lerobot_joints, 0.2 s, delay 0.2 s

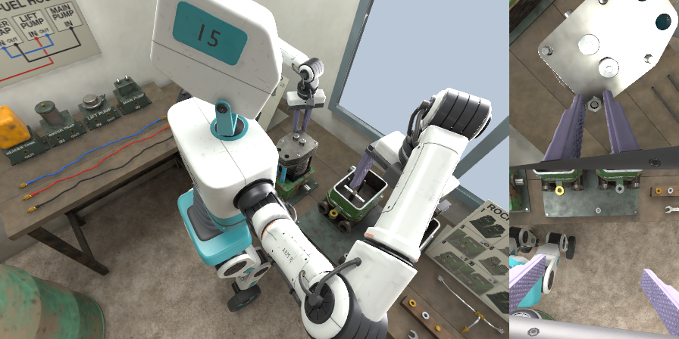R joints 18 129 24 103 -38 115 -152, 246 -365 536, 0 0 -100, 0 -100 0, 128. L joints 116 29 -104 107 -68 83 142, 404 93 291, 0 0 -100, -93 37 0, 25. Torso joints 372. Base. Camera -118 -462 1036, 29 51 -81, 87 -49 1
{"right_j1.pos": 17.7, "right_j2.pos": 128.7, "right_j3.pos": 23.7, "right_j4.pos": 103.3, "right_j5.pos": -38.1, "right_j6.pos": 115.1, "right_j7.pos": -152.1, "right_grip.pos": 100, "left_j1.pos": 116.4, "left_j2.pos": 29.0, "left_j3.pos": -103.7, "left_j4.pos": 107.0, "left_j5.pos": -68.1, "left_j6.pos": 83.4, "left_j7.pos": 142.0, "left_grip.pos": 20, "t1.pos": 372.0, "forward.pos": 0.0, "left.pos": 0.0, "turn_left.pos": 0.0}

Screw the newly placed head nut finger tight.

{"right_j1.pos": 17.7, "right_j2.pos": 128.7, "right_j3.pos": 23.7, "right_j4.pos": 103.2, "right_j5.pos": -38.1, "right_j6.pos": 115.1, "right_j7.pos": -152.1, "right_grip.pos": 100, "left_j1.pos": 116.3, "left_j2.pos": 29.4, "left_j3.pos": -103.8, "left_j4.pos": 107.0, "left_j5.pos": -68.3, "left_j6.pos": 83.4, "left_j7.pos": 141.7, "left_grip.pos": 24, "t1.pos": 372.0, "forward.pos": -0.1, "left.pos": 0.0, "turn_left.pos": 0.0}
